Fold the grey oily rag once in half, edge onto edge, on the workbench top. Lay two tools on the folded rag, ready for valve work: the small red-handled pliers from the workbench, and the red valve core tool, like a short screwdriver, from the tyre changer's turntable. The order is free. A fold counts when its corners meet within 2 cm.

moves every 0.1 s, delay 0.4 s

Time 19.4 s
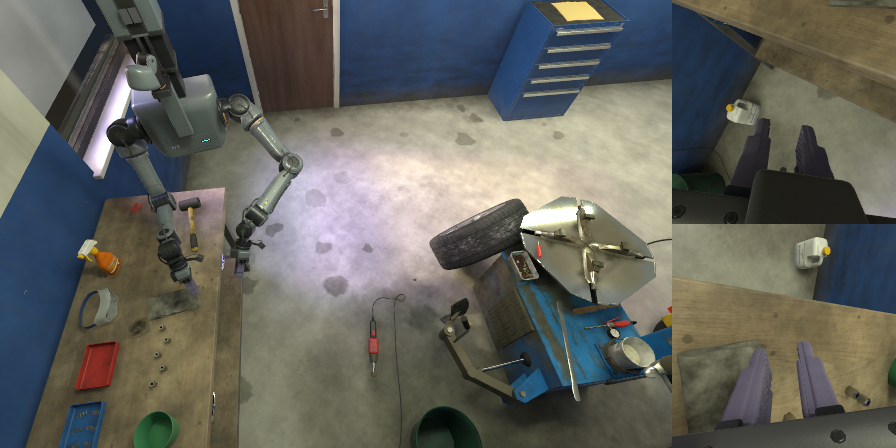C556 R362829385528585455546447428026e305808484 L402832407480573435454552572026e455774522

B501502509
B502503514
B505508529
B508513546
B510517558
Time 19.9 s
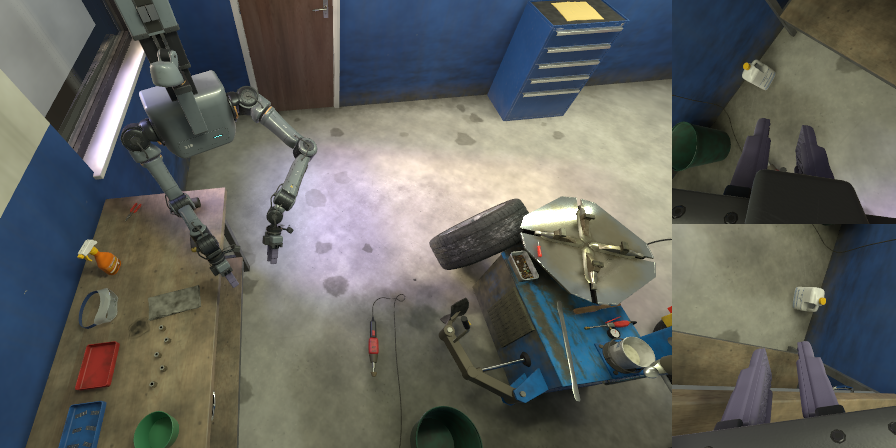C556 R392829392534585460555447435026e319808482 L428832420489573432444552565026e463774538

B511520565
B511520568
B511520568
B511518564
B509516554
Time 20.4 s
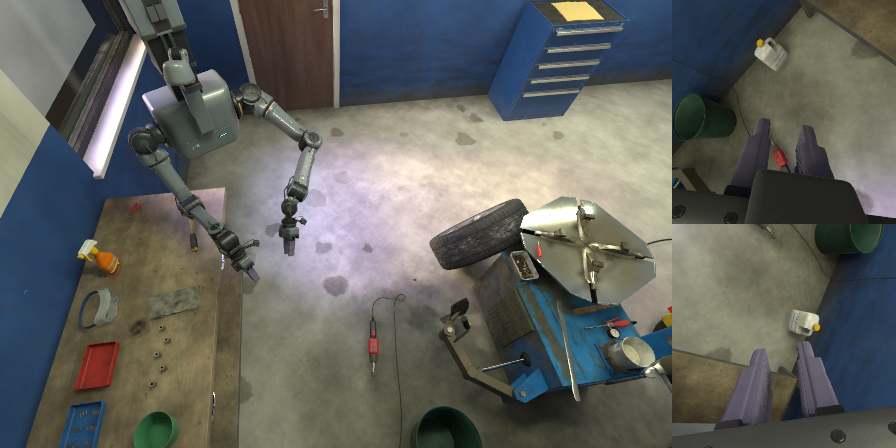C556 R423829402540585465564447445026e341808480 L454832435500573432435552555026e473774560

B507512542
B504508528
L498501499 B502503512
hold
hold
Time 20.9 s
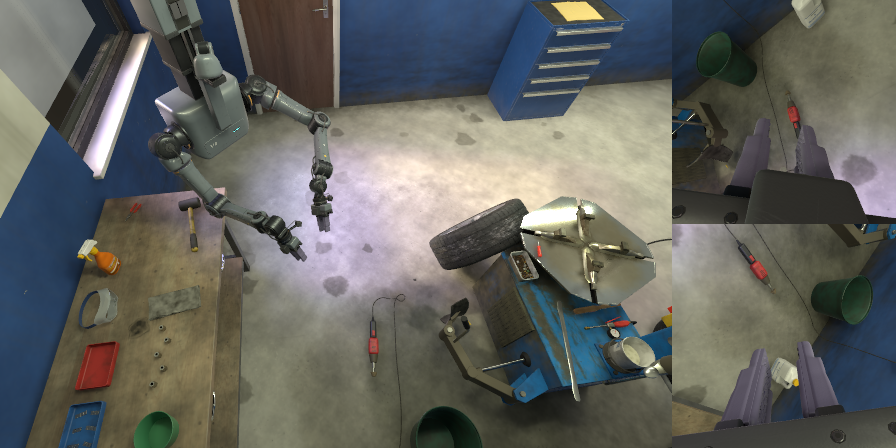C556 R465829425546585475575447460026e364808482 L489832464515573433424552540026e478774586

hold
hold
hold
hold
hold
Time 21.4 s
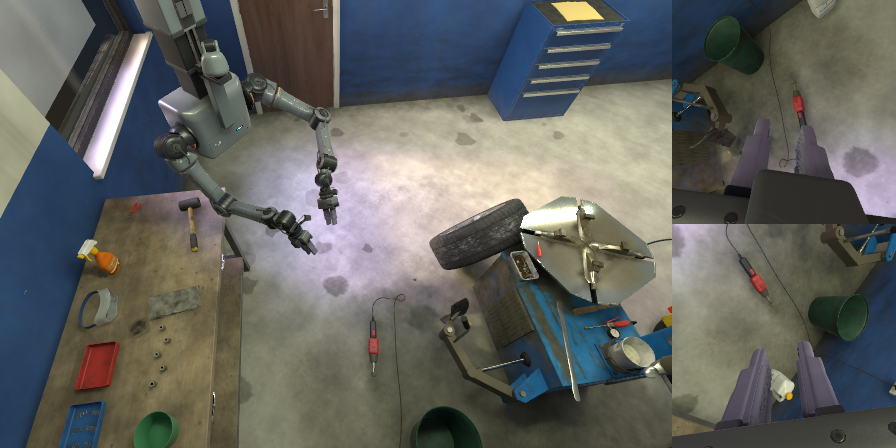C556 R473829430548585477577447464026e370808483 L495832471518573434422552536026e479774593

Re498500495
Re496499490
Re496498488
Re497498487
Re498497486
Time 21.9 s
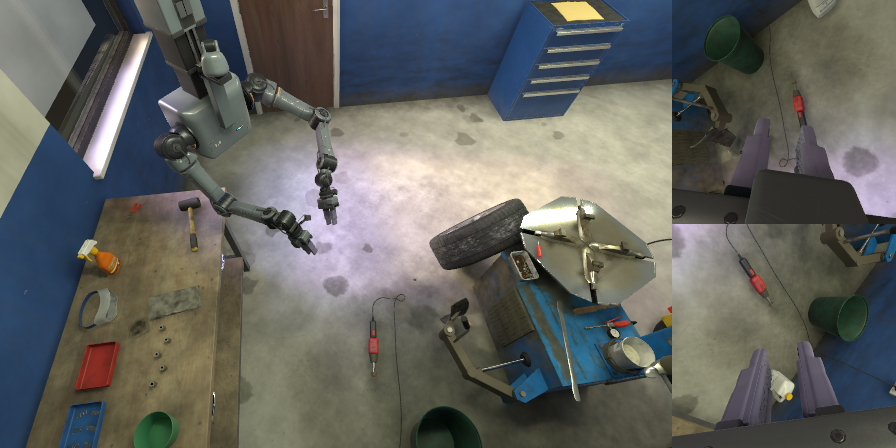C556 R473829431548585477577447464026e370808482 L495832471518573434422552536026e479774593

Re499495485
Re499494484
Re500493482
Re500492481
Re500490479
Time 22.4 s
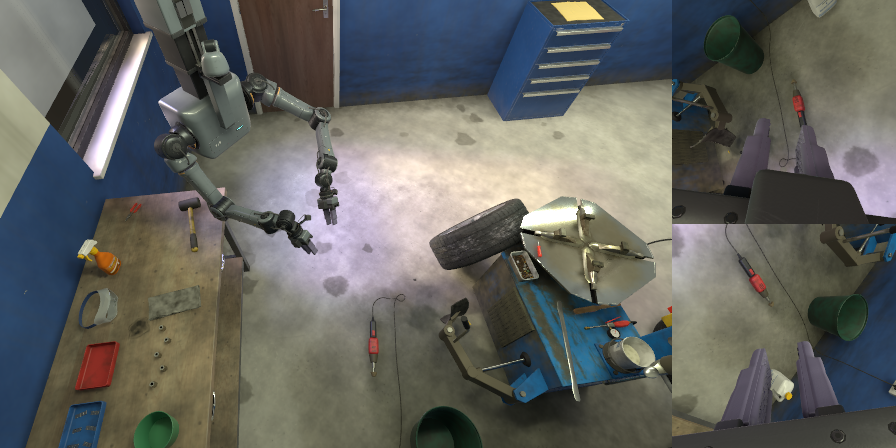C556 R473829431548585477577447464026e368807476 L495832471518573434422552536026e479774593

Re499488477
Re499486476
R493500500500497501500e496491482 L500500502
R482501501500492502500e491501494 L500499506
R471502502500487502500e488507502 L500499510501500500500
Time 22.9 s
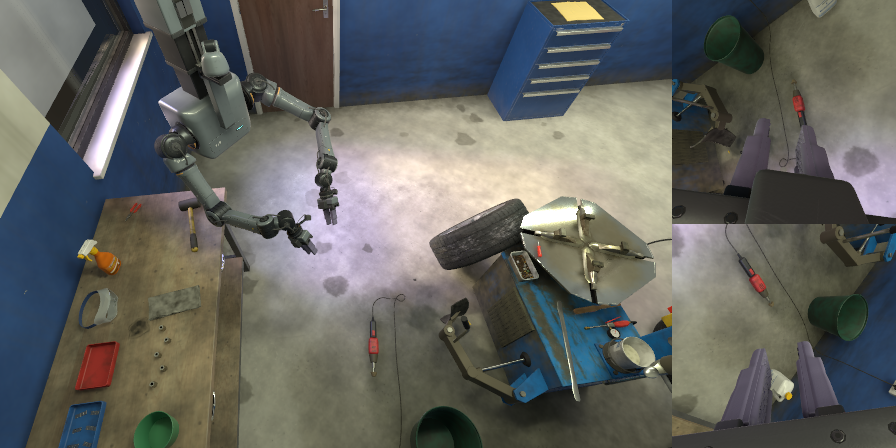C556 R473829431548585477577447464026e367801463 L495832471518573434422552536026e479774593

R463502502499483503500e486508502 L500499512501500501500
R461501501498482503500e476497481 L500497514501501501500
R460501501498482503500e460481455 L501497516502501501500
R457502500499481504500e454473450 L501497517
R456503501499481505500e456475461 L500496518501500501500
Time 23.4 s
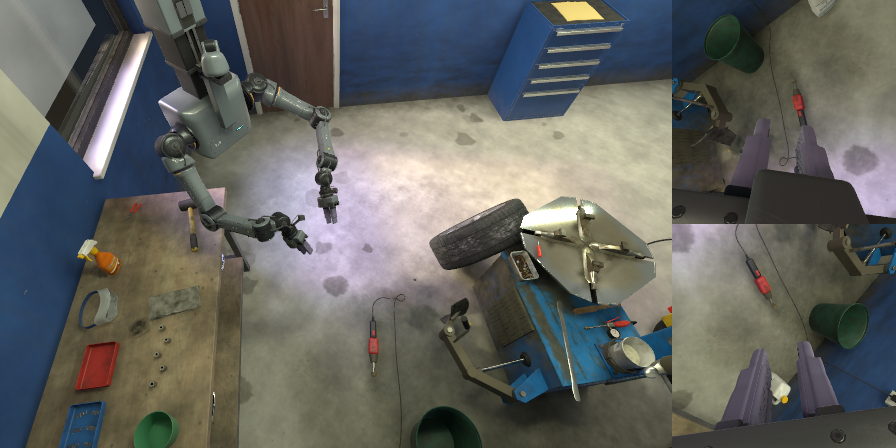C556 R464829431549586483582449476026e361802459 L495832474518573435422551536026e480773596

R458503503499481504500e460478471 L500497520502501501500
R458502503499481504500e460477476 L501497520
R458501503499481504500e459472477 L501497519502501501500
R458501504499481503500e458466478 L500497519
R457502505499481502500e457462480 L501496519502500501500
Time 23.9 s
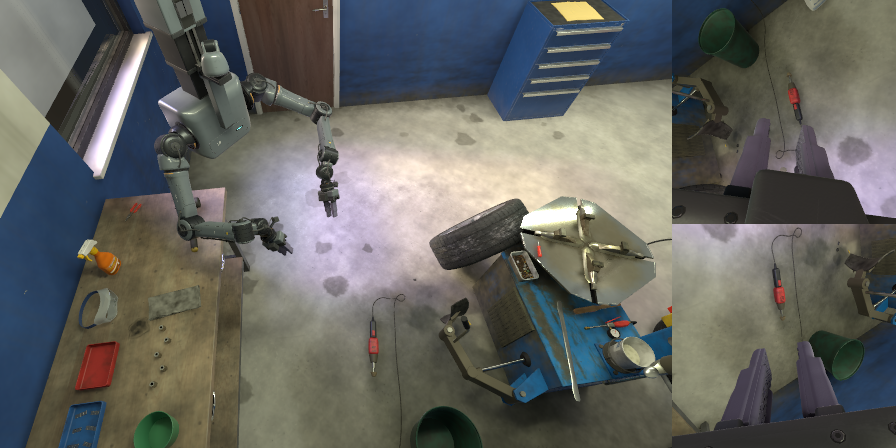C556 R441830432546589496588454508026e338791438 L495830484516575436422549538026e481771604

R455502507498481502500e457458484 L501497519
R454501508497481501500e458462491 L501497519502501501500
R454501509497481501500e460466497 L500497519
R454502511497481501500 L500497519502501501500
R454501511497481501500 L501497519
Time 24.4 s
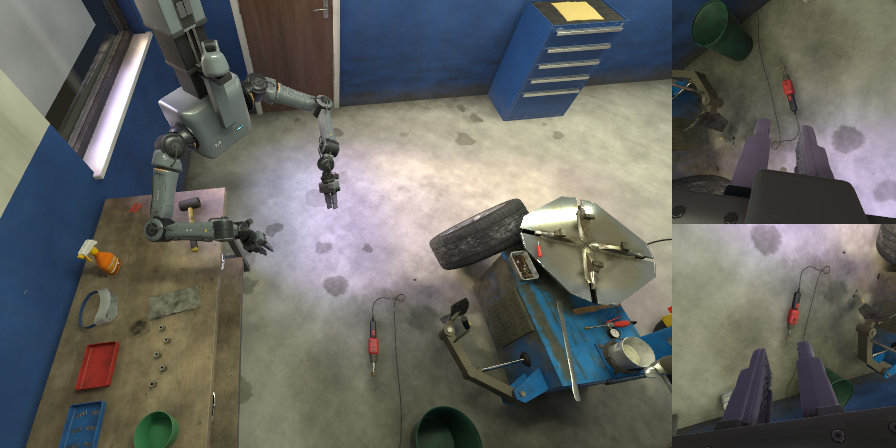C556 R417831434540591508583460540026e315772427 L496828494514578439422547541026e481768613

R453501511497481501500 L501497519502501500500
R454501511497482501500 L500497520502501501500
R453501510497482501500 L501496519502500501500
R453501510497482501500 L501497519502500501500
R453501511497482501500 L501496518502501501500
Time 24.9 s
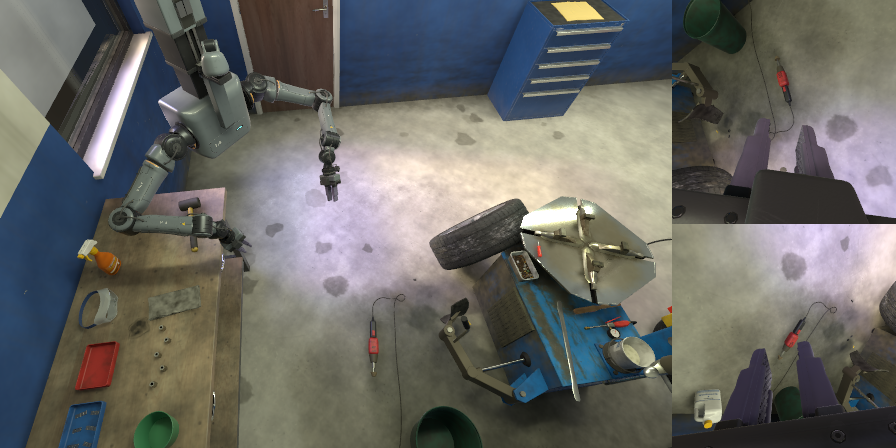C556 R392832439533593515564466569026e295752427 L496826505512580441422544543026e481765621

R453501513497481501507 L501496519
R452501514497481500500 L501497520502500501500
R451501515497482499513 L500498520502501501500
R450501515497482498500 L501496518
R450501517497482498517 L501496519502501501500
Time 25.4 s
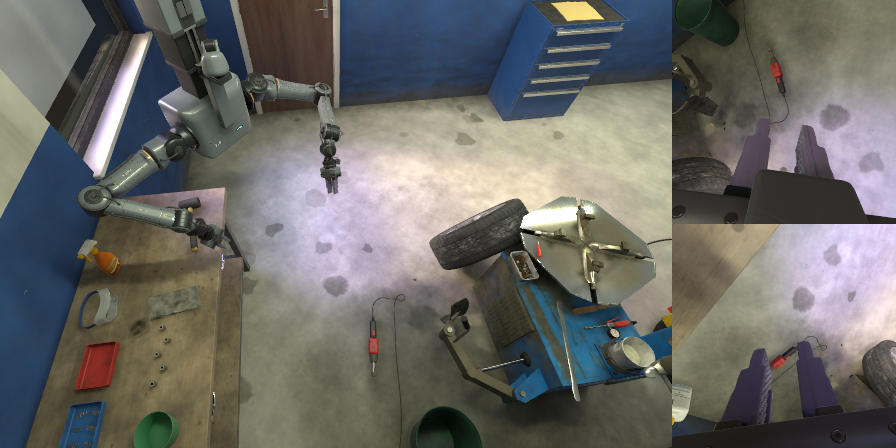C556 R366832446525595520536472589026e285722431 L496824516511582444421542546026e480761630

R450501518497482498500e499472516 L501497519
R450502518497482498506 L501497519502500500500
R450502518497482498500 L500497520502500500500
R450501518497481499505 L500496519502501501500
R450501518497481499500 L500497519502501501500
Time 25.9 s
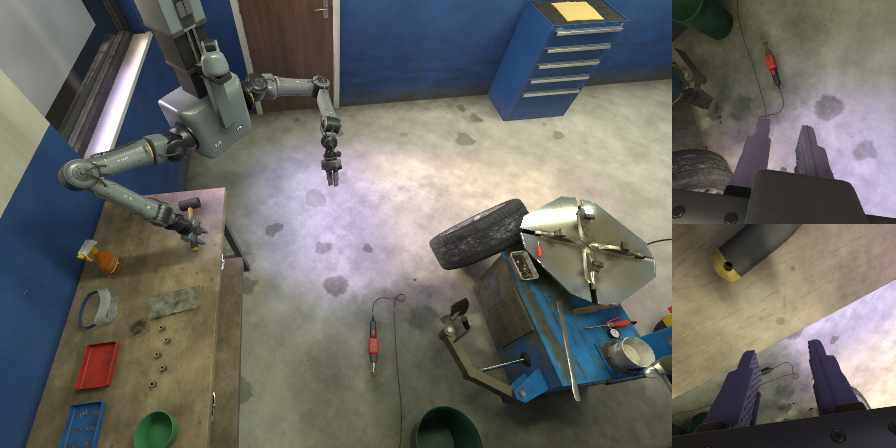C556 R341833453521595522506477597044e285703438 L496822525509584446421539548026e478758636

R450501518497482498503 L501497519
R449501519498482498500 L501497520502501501500
R449501521498482498500 L500497520502501501500
R451501522498482497500 L501496519
R451501524499483497500 L501497519502500501500
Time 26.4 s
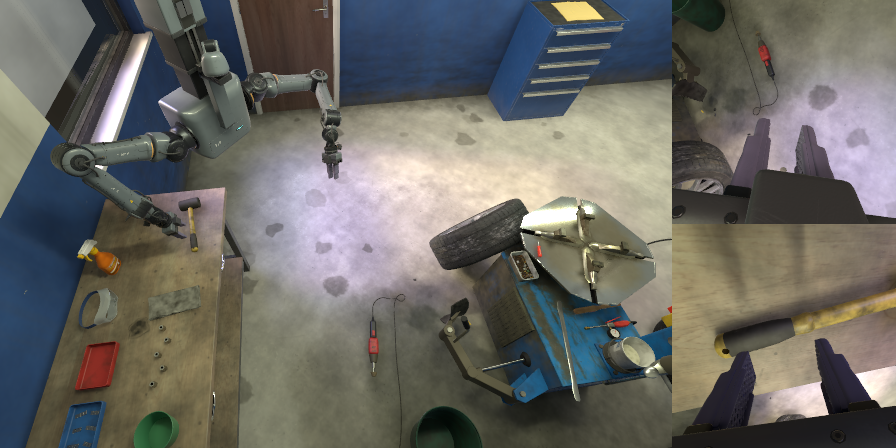C556 R313833463516596522471483594055e286692444 L497820536508585449422537550026e476753644

R451501524499484497500 L501497519502501501500
R452501524499484497500 L501496518502501501500
R452501525500483497500 L500497520
R452501524500483497500 L501496520502501500500
R451501524499484497500 L501497519502501500500
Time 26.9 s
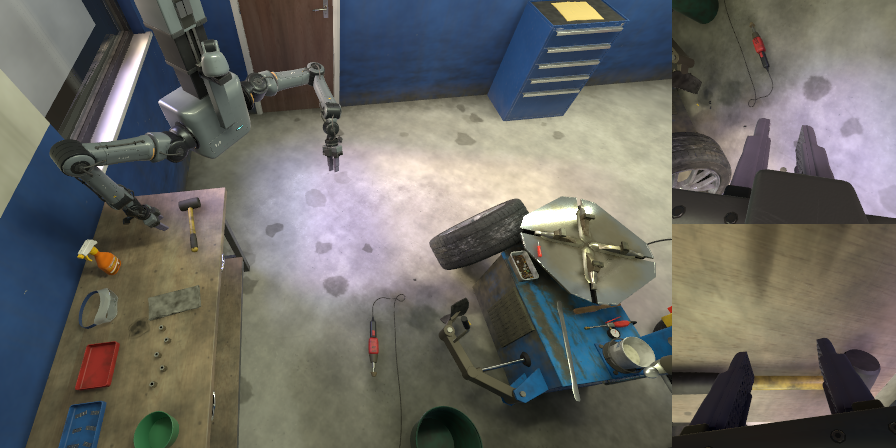C556 R286834475513596524441488580058e285693444 L497819547506587451421534552026e472749651

R452501525499484497500e491535491 L500496518502500501500
R452501525499484498500e494548487 L500497519502500501500
R451501524499484498500e494561488 L501496519502501501500
R455503523499484497500e492565494 L501497518
R462505521499485497500e491560503 L501497517501500500500
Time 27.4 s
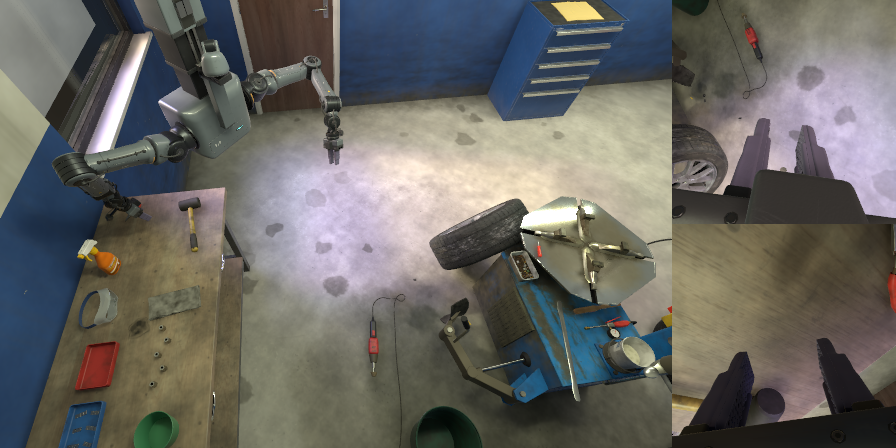C556 R259834488511596527419494558058e281704441 L497816557505589454422532554026e468743657

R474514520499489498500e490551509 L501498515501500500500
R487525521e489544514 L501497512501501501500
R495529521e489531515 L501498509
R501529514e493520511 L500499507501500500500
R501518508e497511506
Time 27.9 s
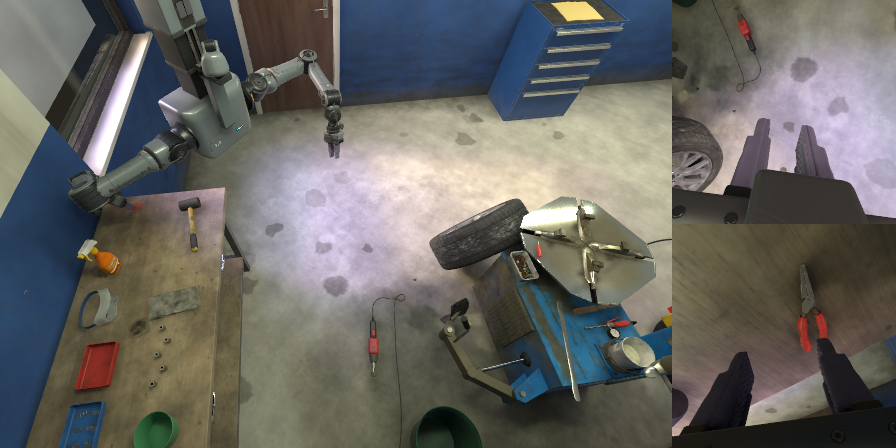C556 R234836501508595529405499531058e277735437 L498815568503590457422529555026e463738663

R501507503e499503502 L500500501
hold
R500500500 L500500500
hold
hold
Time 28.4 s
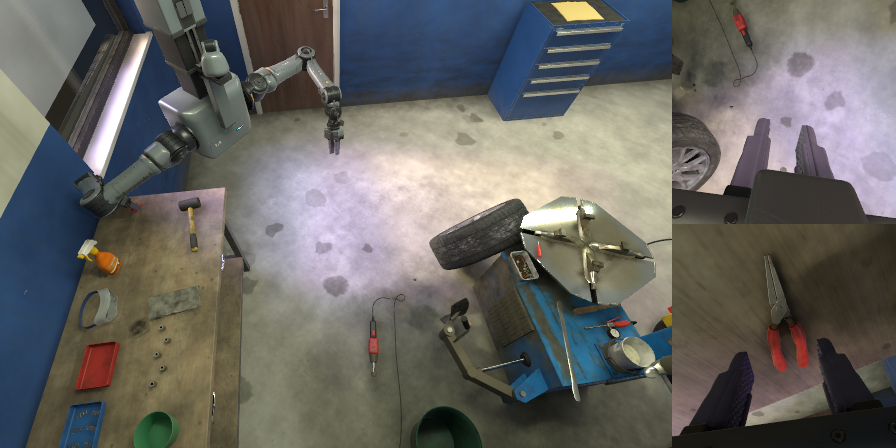C556 R231849510508596528404500527058e272751443 L498814572503591458422528556026e461736665

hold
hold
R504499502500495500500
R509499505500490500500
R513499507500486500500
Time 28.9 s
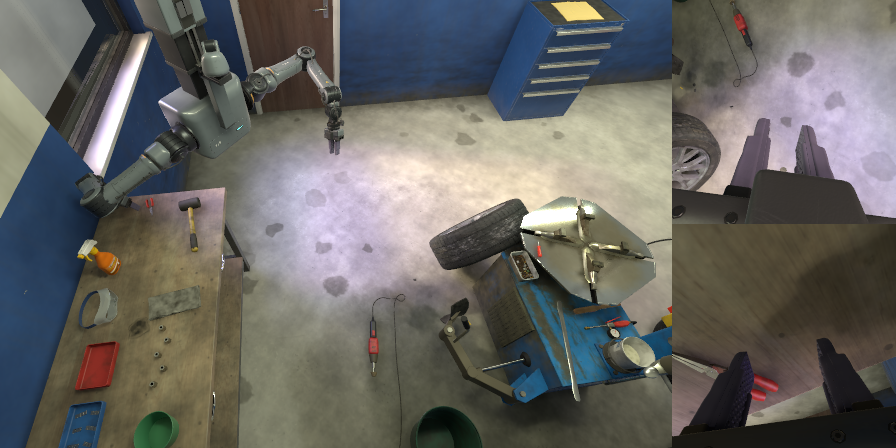C556 R231849510508596528404500527058e272750443 L498814572503591458422528556026e461736665

R514499509501484500500
R514499508500484500500
R515499508500484500500
R514499509500484500500
R514499508500484500500
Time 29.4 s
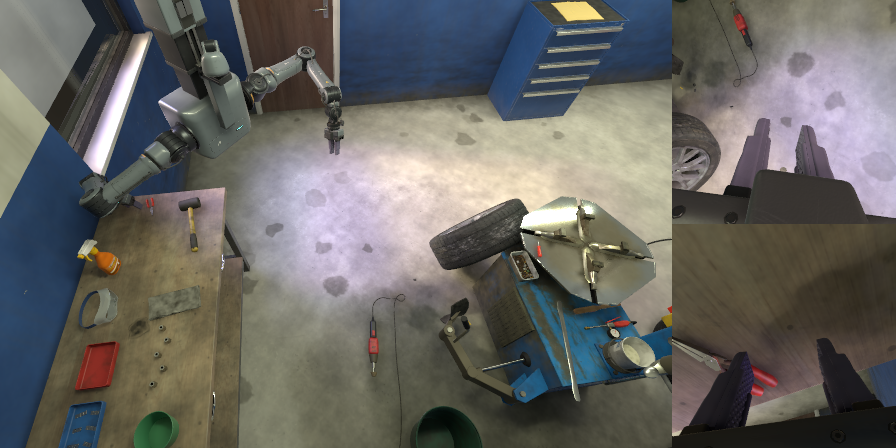C556 R235849513503596529401500510058e274747441 L498814572503591458422528556026e461736665

R514499508500484500500
R514499507501485500500
R512499506501488500500
R509499505500491500500
R505500503500495500500
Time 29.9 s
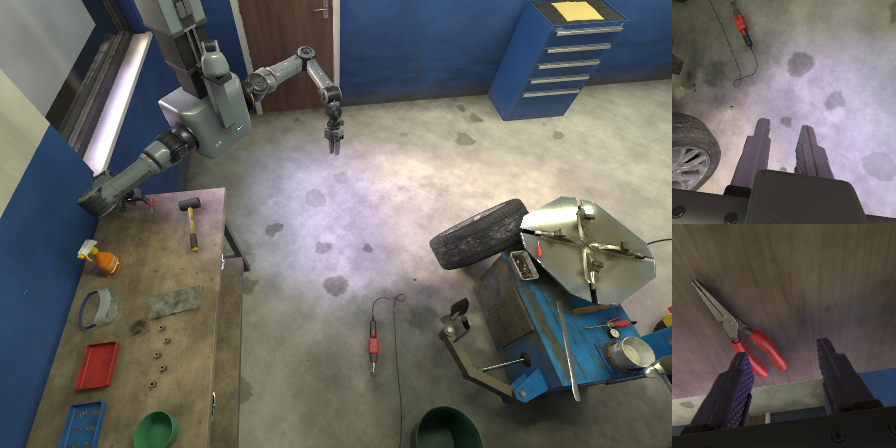C556 R242848517495596529402500483058e275745439 L498814572503591458422528556026e461736665

R501500501500498500500
hold
hold
R500500501
hold
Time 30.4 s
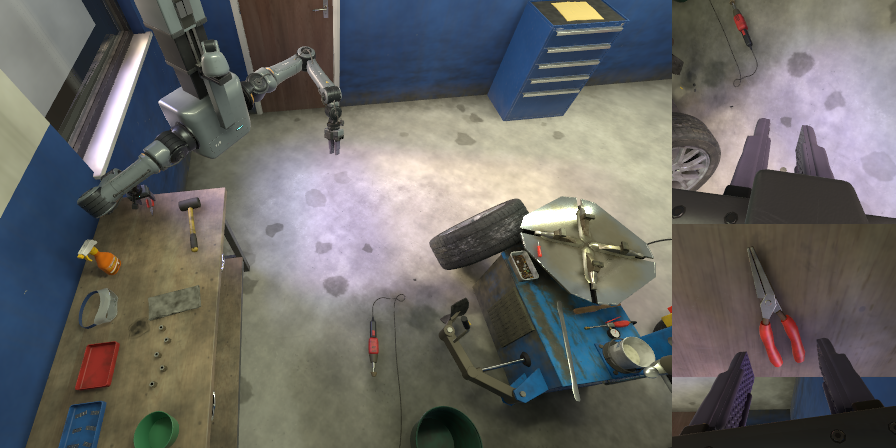C556 R248848520489595528407500462058e276744439 L498814572503591458422528556026e461736665

R500504501
R500511501500499500500
R500515502500497500500
R500515502500497500500
R500512501
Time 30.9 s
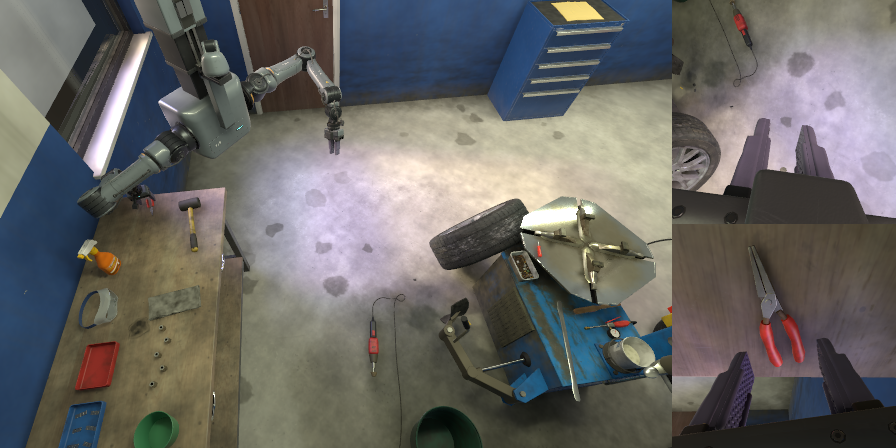C556 R247848520489596527407500462058e275744439 L498814572503591458422528556026e461736665

hold
hold
R499500500500500500460
R499500500500500500460
R500500500500500500460
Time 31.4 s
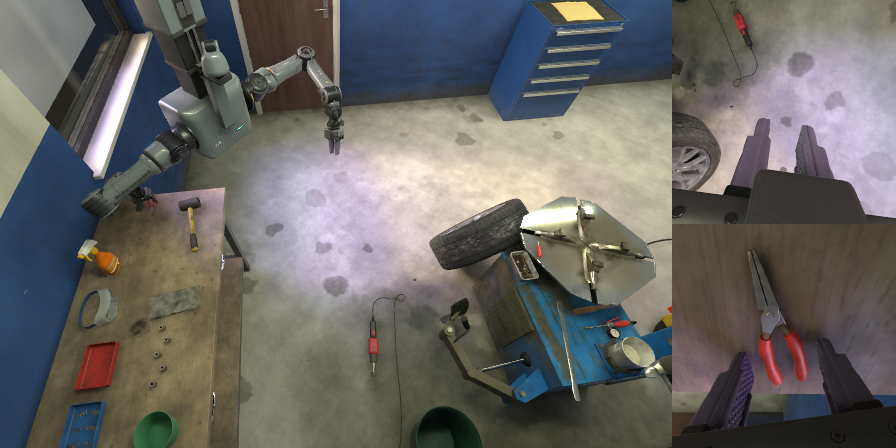C556 R247855521488596527409500459058e275750440 L498814572503591458422528556026e461736665

R500500500500500500460
R500500500500500500460
hold
hold
hold
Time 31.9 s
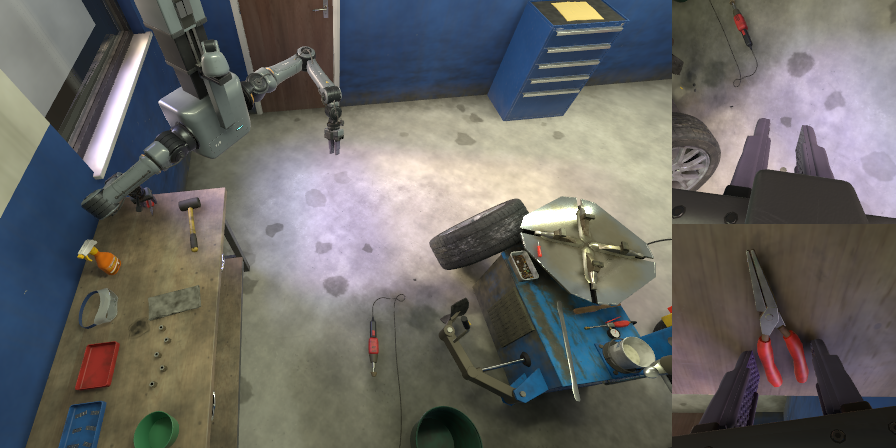C556 R247855521488596527409500459041e275750440 L498814572503591458422528556026e461736665

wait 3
R502487496
R504474492
R506471485500502500500
R510476478500505500500
R516484467500510500500
R520491457500515499500
R522495452500518499500
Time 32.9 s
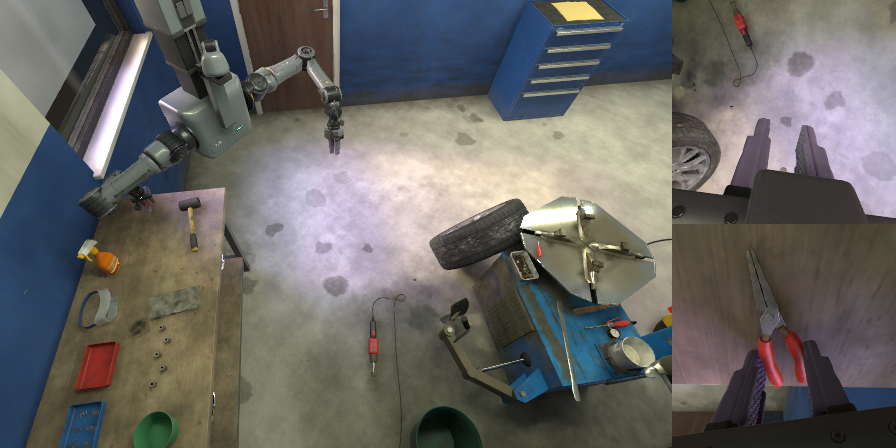C556 R248848518488595527409500460036e277740437 L498814572503591458422528556026e461736665

R523495451500519500500e519458496
R524495451500518500500
R524496450500518500500
R523498450500518500500
R523498449500518500500
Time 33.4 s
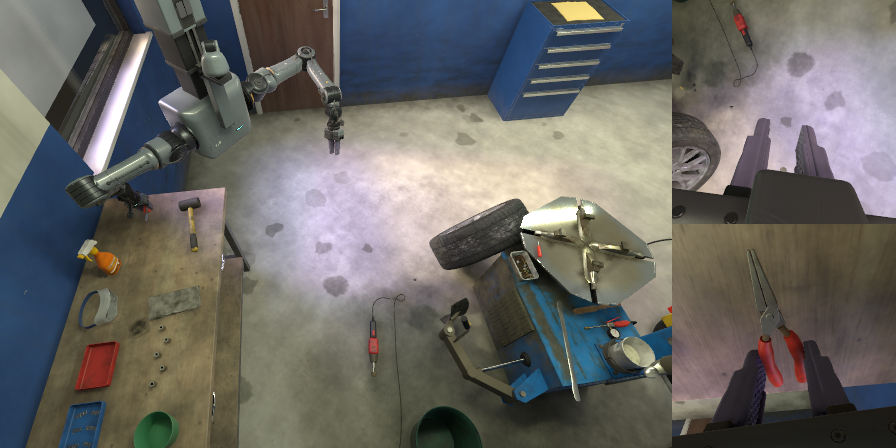C556 R257841500494596529402500480036e283720433 L498814572503591458422528556026e461736665

R524498450500518500500
R524498449500518500500
R523499449500518499500
R523499449500518499500
R524500450500518500500
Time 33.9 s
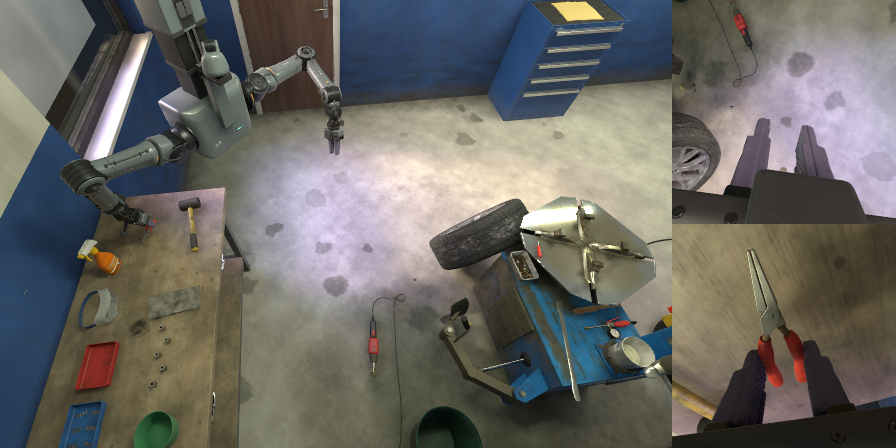C556 R271839469505596529402500518036e292700435 L498814572503591458422528556026e461736665

R524500449499518500500
R523500449499518500500
R523501449500518500500
R523501449500518500500
R523501449500519500500
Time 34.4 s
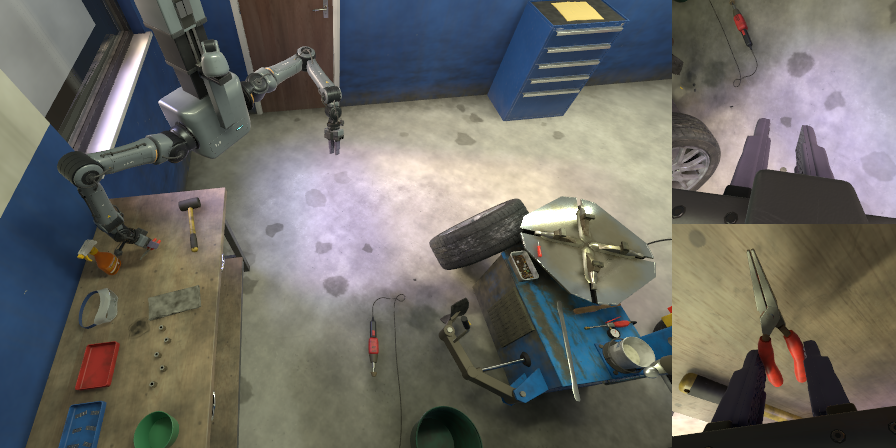C556 R283839444514595526412500548036e292697436 L498814572503591458422528556026e461736665

R523502449500518500500
R523503449500518500500
R523504449499518500500
R523504450499518500500
R521504454500517500500
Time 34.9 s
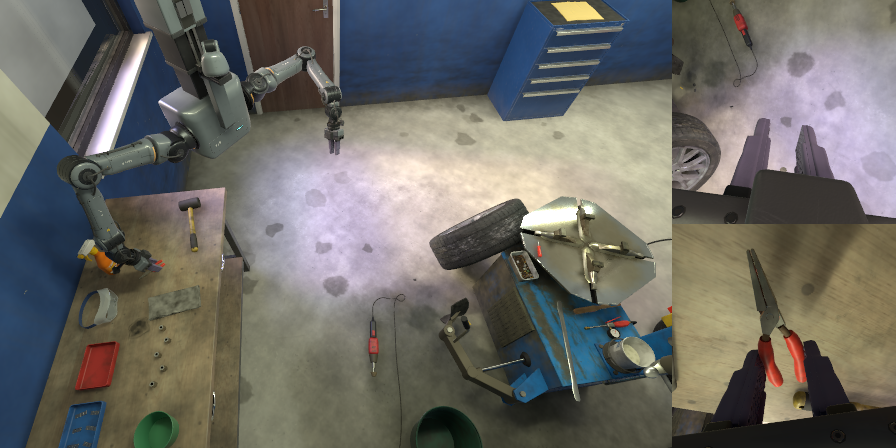C556 R297839413523595519437500577036e288704436 L498814572503591458422528556026e461736665

R519504459500515500500
R514507472499511500500
R510511484499506500500
R507515493
R507518498
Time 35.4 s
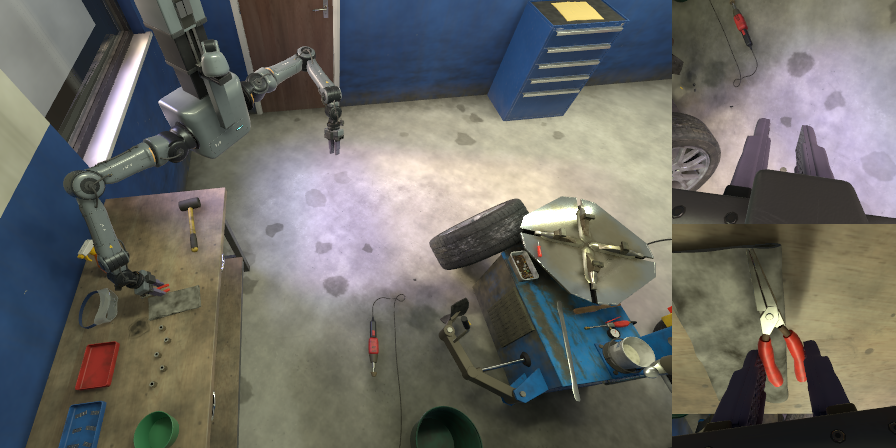C556 R309841389528595511463500593036e286714433 L498814572503591458422528556026e461736665

R506518501
R505516501
R502509500
R501503500
hold
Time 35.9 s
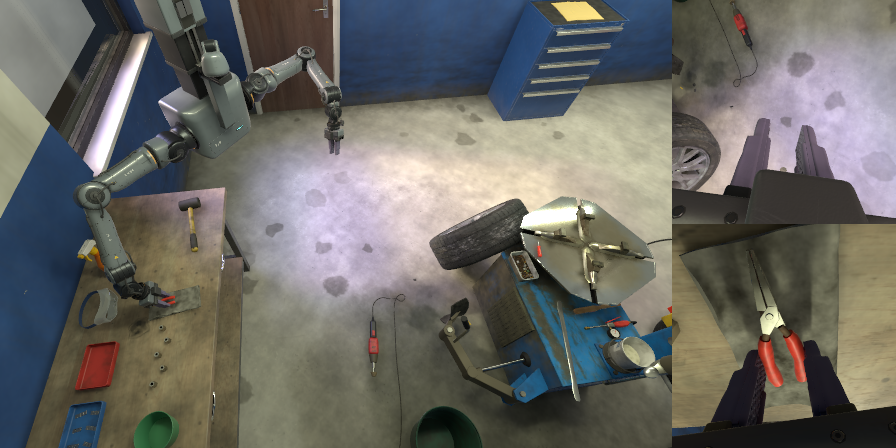C556 R315849380529595508473500596036e286728430 L498814572503591458422528556026e461736665

hold
R500500500500500501517
hold
hold
hold
hold
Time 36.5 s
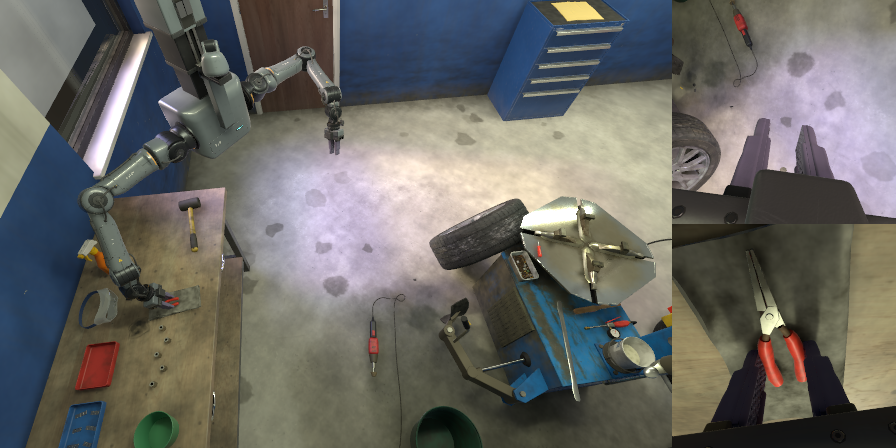C556 R316852380529596508473500596036e286730430 L498814572503591458422528556026e461736665

hold
R500499500
R498494500
R496488499
R495485498
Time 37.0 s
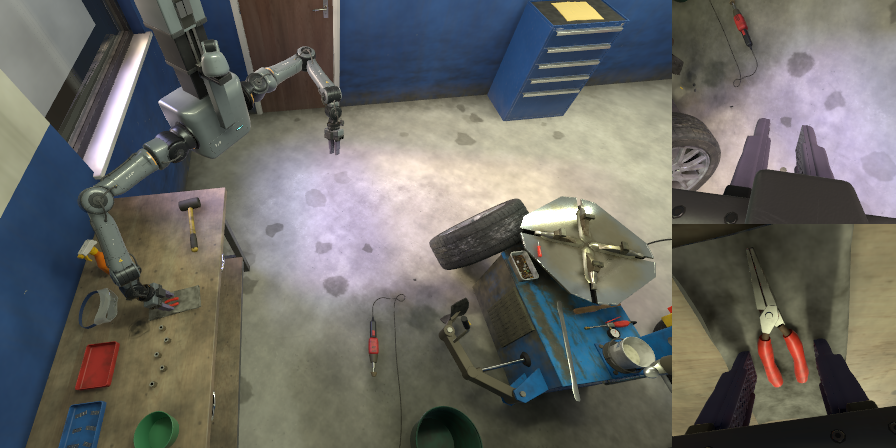C556 R316852380528596508473500596053e286730430 L498814572503591458422528556026e461736665

R495483498
R493482498
R490480497
R480475495
R472469492
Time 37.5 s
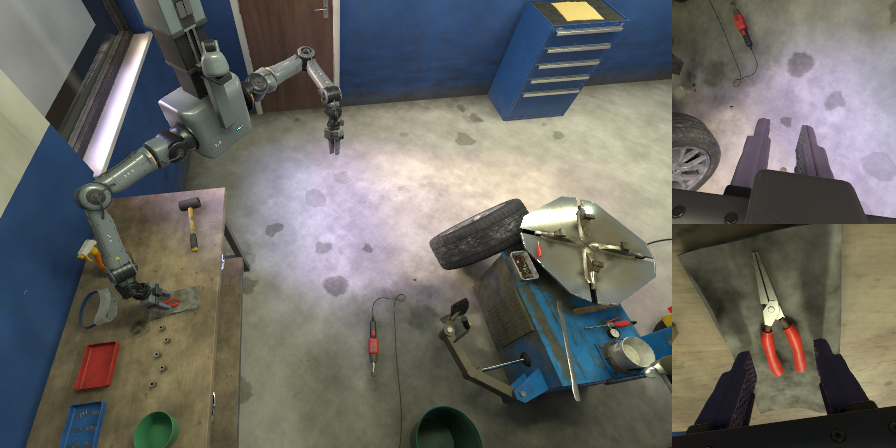C556 R314846380528596507473500596053e287724430 L498814572503591458422528556026e461736665

R467467491
R467468491
R474474493
R481482495
R491492498
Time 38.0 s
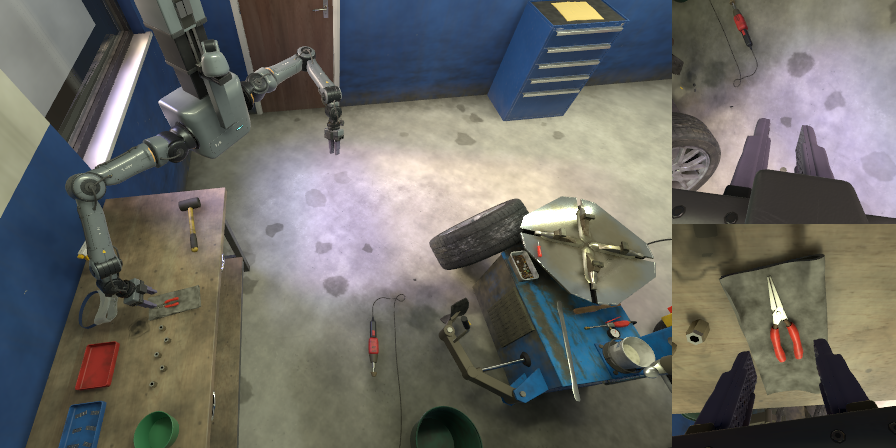C556 R302831376528596507473500596053e286713433 L498814572503591458422528556026e461736665

R497498499
hold
hold
hold
B505504502
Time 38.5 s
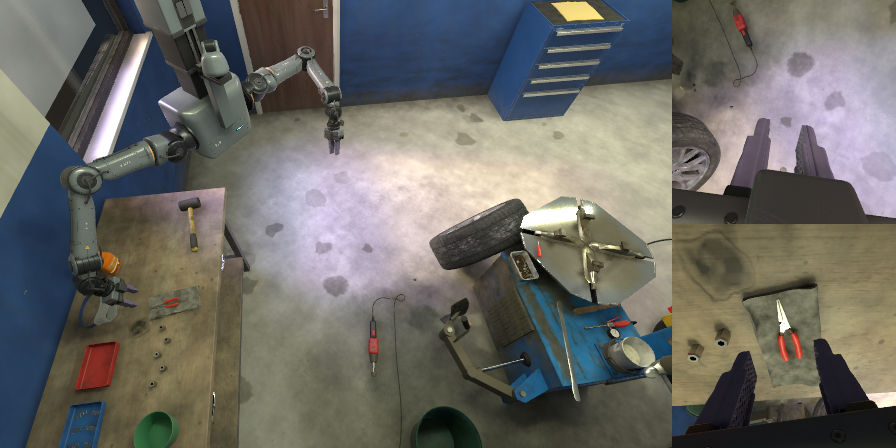C556 R293823374528596507473500596053e286709435 L498814572503591458422528556026e461736665

B513510507
B522517513
B531524517
B538530521
B543535524
B547538527
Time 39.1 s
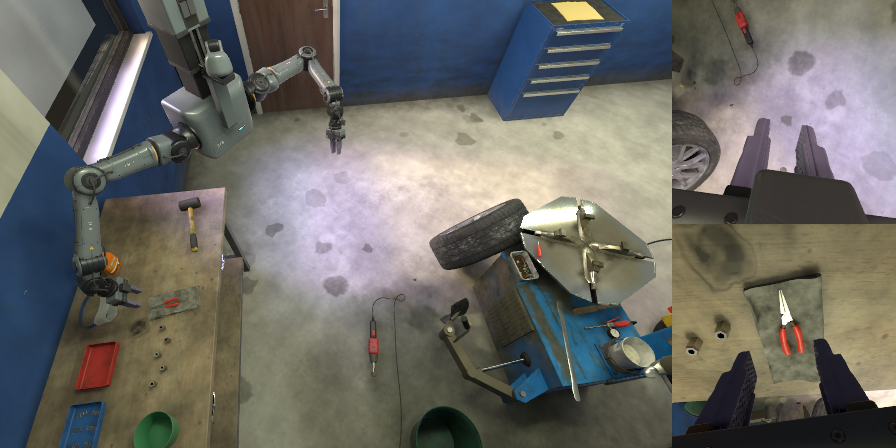C556 R300823373528596508472500596053e290709434 L502814574503591458421528555026e463736666

B549540528
B550541529
B549540528
B547537526
B543534524
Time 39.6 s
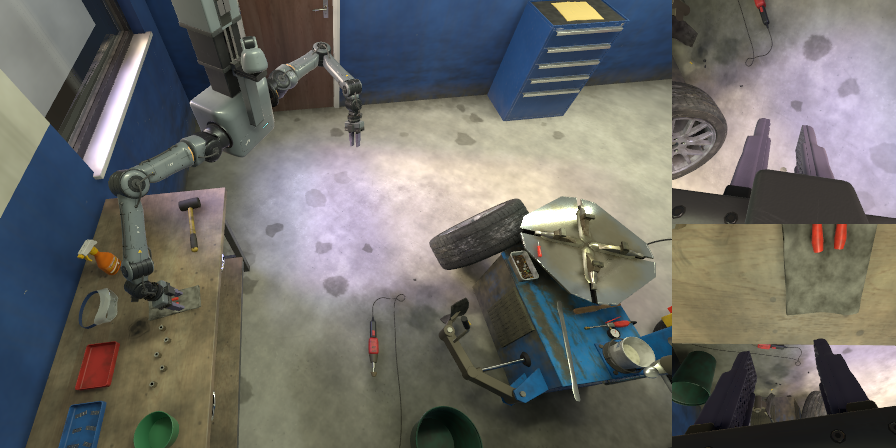C556 R346823371527596510463500593053e327709431 L529814589507591459417528548026e481736676

B537529521
B529523517
B521517512
B513510507
B506504503
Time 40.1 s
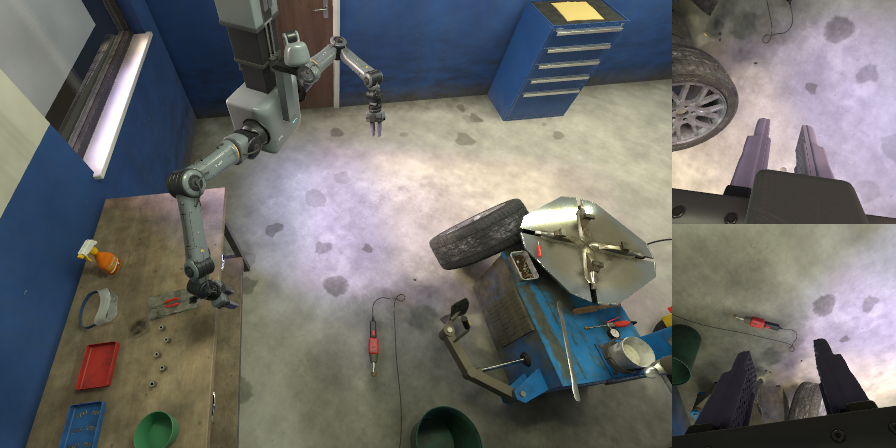C556 R402823373526596513453500588053e382709431 L560814610511591460412528539026e504736693

B507503504
B516507508
B528512513
B538517518
B546522522
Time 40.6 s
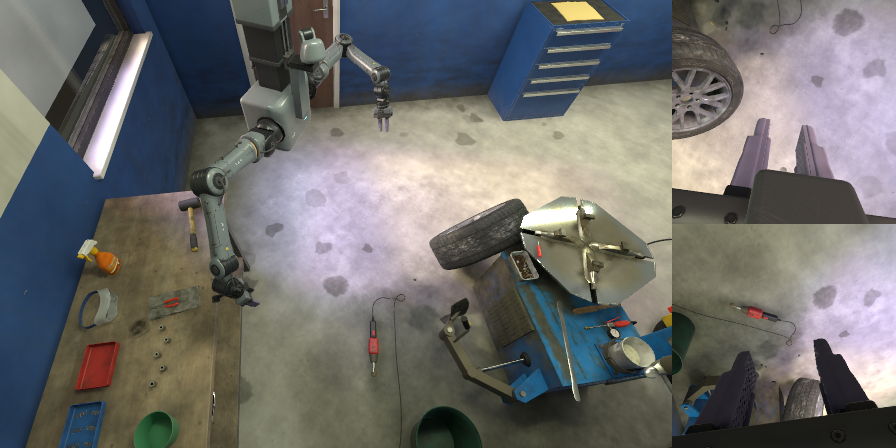C556 R415823374525596514451500587053e394709432 L567814616512591460411528536026e510736697

B552525525
B556526527
B558527528
B558527528
B556527527
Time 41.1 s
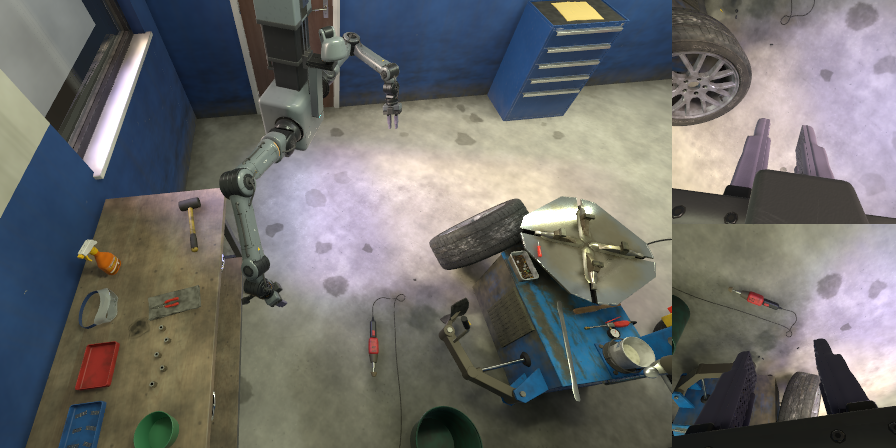C556 R453823375524596516445500583053e428709431 L587814626515591461409528530026e524736703

B552525526
B547522523
B539518519
B531514515
B521509510
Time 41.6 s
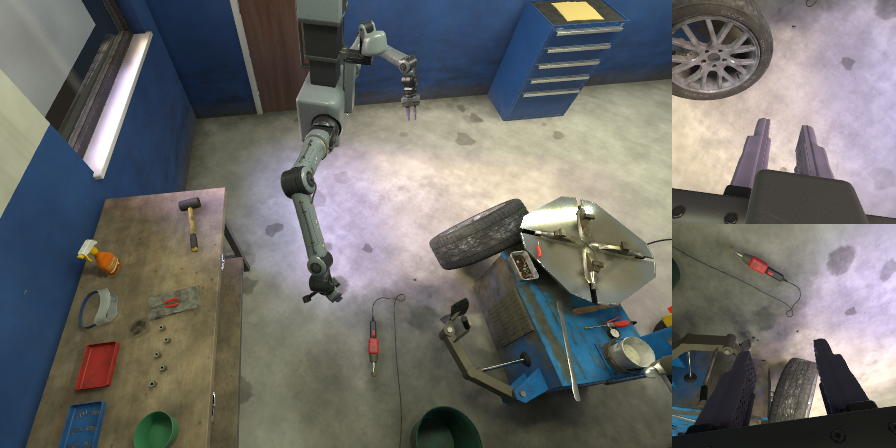C556 R509823381523596518436500577053e477709433 L615814645519591463406528520026e543736714

B510504505
B505502503
B511502505
B523505510
B535507515
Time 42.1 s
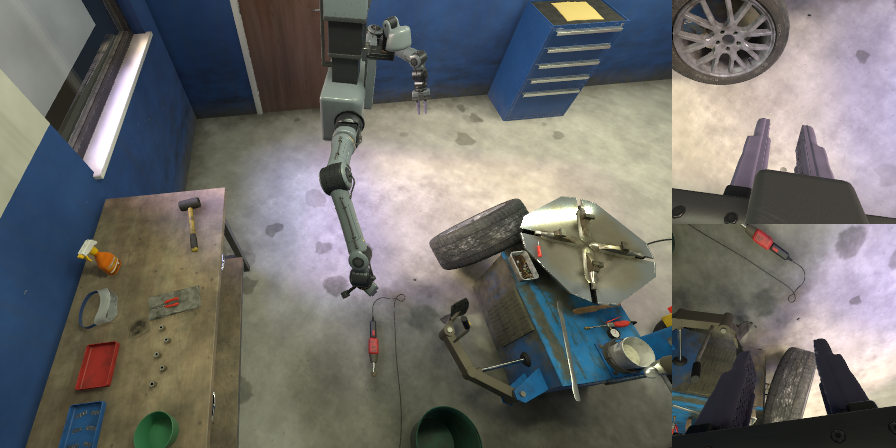C556 R535823385522596519432500574053e500709436 L628813655521591464405528515026e552736720

B545510519
B552512522
B558513525
B562514527
B563514528
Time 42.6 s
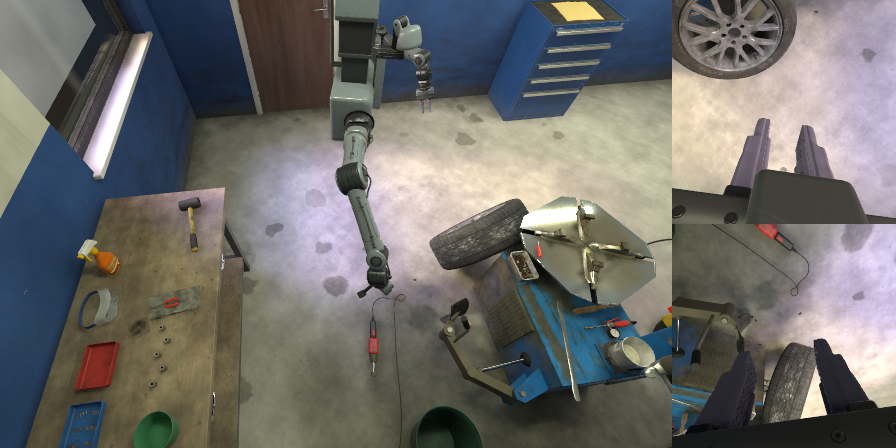C556 R553823387521596520430500571053e513709436 L636814659523591465405528512026e557736722

B562514528
B559513526
B555512524
B548511521
B539509517
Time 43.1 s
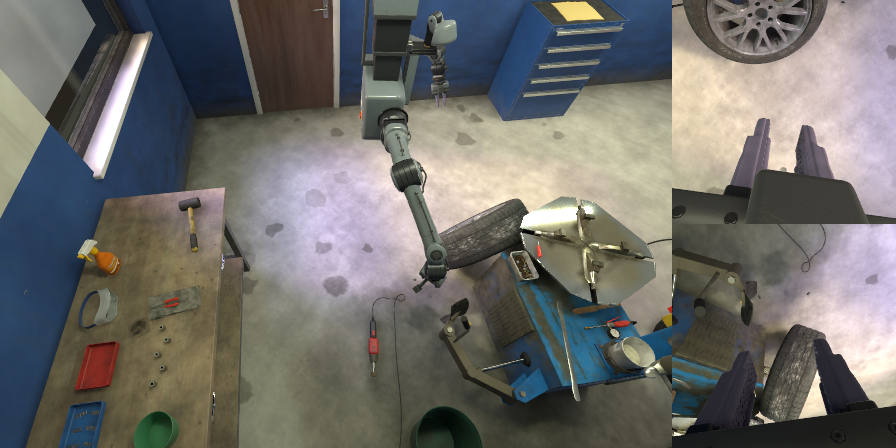C556 R606823395519596522423500564053e560709440 L661814674526591467404528502026e576736729

B529506513
B518504508
B507501503
B506500503
B515499506
